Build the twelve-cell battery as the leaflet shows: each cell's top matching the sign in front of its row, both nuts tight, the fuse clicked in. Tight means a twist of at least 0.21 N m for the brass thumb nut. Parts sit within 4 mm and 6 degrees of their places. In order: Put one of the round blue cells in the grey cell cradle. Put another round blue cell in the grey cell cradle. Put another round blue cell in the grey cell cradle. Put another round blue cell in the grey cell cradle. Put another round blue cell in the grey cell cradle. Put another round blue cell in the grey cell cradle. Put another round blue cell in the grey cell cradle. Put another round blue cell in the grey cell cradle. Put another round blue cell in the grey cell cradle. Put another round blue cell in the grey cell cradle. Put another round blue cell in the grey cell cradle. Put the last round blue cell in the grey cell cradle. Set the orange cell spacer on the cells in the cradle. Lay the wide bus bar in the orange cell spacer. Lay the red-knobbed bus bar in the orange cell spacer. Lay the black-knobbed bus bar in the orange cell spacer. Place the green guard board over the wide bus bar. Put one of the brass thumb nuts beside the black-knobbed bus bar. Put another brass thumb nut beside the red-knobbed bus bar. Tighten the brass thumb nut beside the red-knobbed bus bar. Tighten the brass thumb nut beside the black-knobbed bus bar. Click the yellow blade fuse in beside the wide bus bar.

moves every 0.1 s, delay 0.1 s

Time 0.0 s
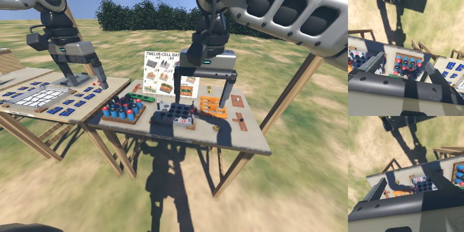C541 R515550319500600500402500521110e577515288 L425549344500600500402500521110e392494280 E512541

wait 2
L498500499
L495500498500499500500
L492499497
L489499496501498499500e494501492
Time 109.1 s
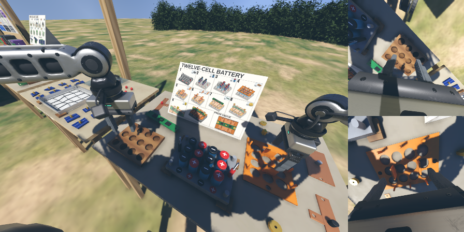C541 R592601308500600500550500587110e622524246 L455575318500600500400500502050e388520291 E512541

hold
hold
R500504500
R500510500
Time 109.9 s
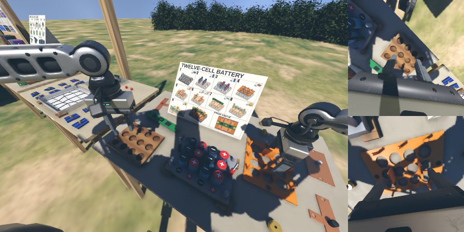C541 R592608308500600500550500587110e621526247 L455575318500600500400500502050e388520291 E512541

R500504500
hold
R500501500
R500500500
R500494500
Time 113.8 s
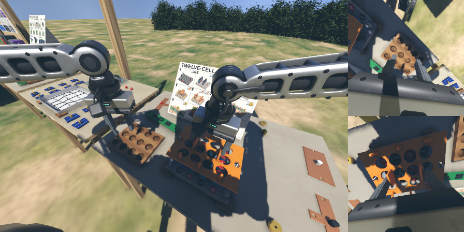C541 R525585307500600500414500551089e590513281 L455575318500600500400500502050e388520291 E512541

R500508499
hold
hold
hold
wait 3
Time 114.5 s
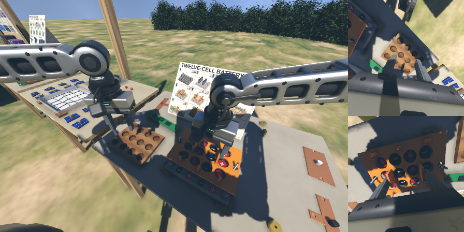C541 R525588307500600500414500551089e590515282 L455575318500600500400500502050e388520291 E512541

R500501501
R500503501
R499505500
R499506500
R500506500
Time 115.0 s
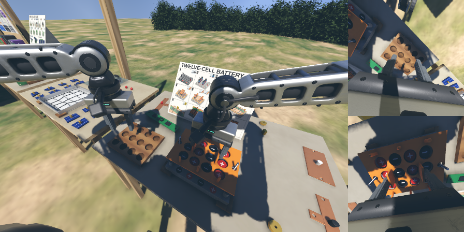C541 R525590307500600500414500551089e590516282 L455575318500600500400500502050e388520291 E512541

R500505500
R500505500
R500505500e498499501
R501505500
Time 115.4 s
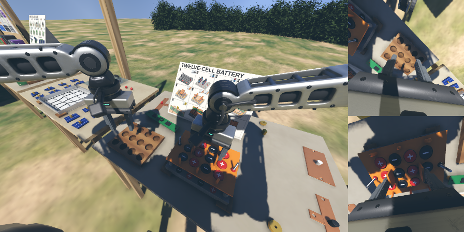C541 R525592307500600500414500551089e590517283 L455575318500600500400500502050e388520291 E512541

R500504500
R500505500
R500505500
R500505500
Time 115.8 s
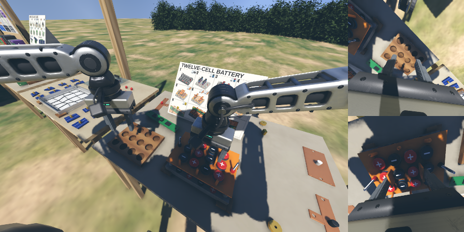C541 R525595307500600500414500551089e589518283 L455575318500600500400500502050e388520291 E512541

R500505500
R500504500
hold
hold
R500500500
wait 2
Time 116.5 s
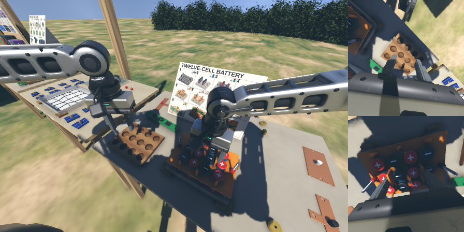C541 R525596307500600500414500551089e589519283 L455575318500600500400500502050e388520291 E512541

hold
R500500500500500500514
R500500500500500500511
hold
hold
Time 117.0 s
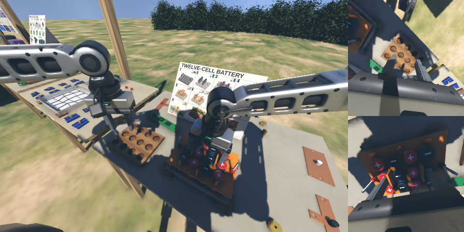C541 R525596307500600500414500551100e589519283 L455575318500600500400500502050e388520291 E512541

R500499500
R500492500
R502483500
R510472500500504500500
R520467500500508500500
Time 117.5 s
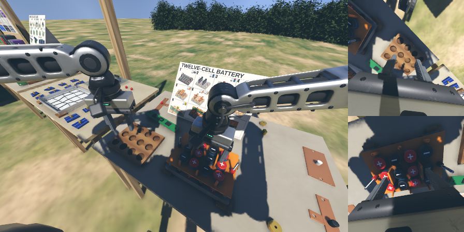C541 R525594307500600500414500551100e590517282 L455575318500600500400500502050e388520291 E512541

R535480500500514500500
R547496501500519500460
R552506501500520500460e533504470
R552510500500520500465e530505469
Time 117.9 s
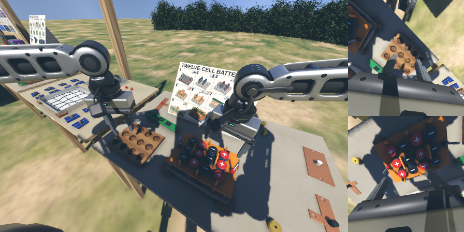C541 R537584307500600500423500564099e602514273 L455575318500600500400500502050e388520291 E512541

R552510500500520500500
R552510501500521500500
R552510501500521500500
R552510501499520499500
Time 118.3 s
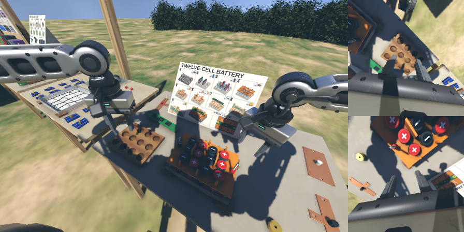C541 R563588307499600501451499587050e614518258 L455575318500600500400500502050e388520291 E512541

R552510501499520499500
R552510501500521500500e512508475
R552510500500521500500e510505476
R552509500500520499500
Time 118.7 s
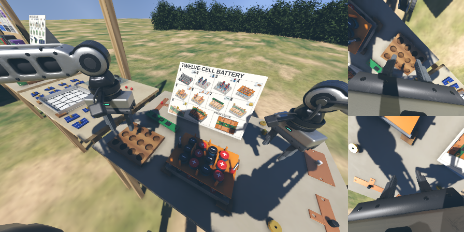C541 R586593308499600500481500598050e621523246 L455575318500600500400500502050e388520291 E512541

R552509501500520499500
R552510501500520500500
R552510501500520500500
R551510501500521499500
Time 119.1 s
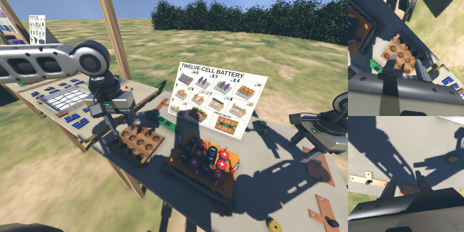C541 R607596308499600500508500600050e624526239 L455575318500600500400500502050e388520291 E512541

R551510501500521499500
R551510501501520499500e499501504
R547511501501518499500e498501507
R539512501500515500500e498507512
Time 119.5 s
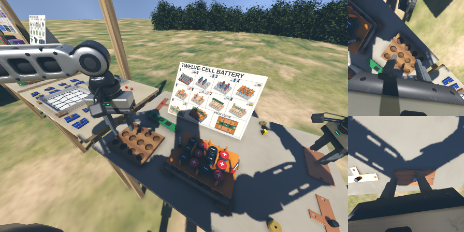C541 R630601308499600500539500592050e624528239 L455575318500600500400500502050e388520291 E512541

R523514501500509500500
R508514501 L500501500
R501508501
hold
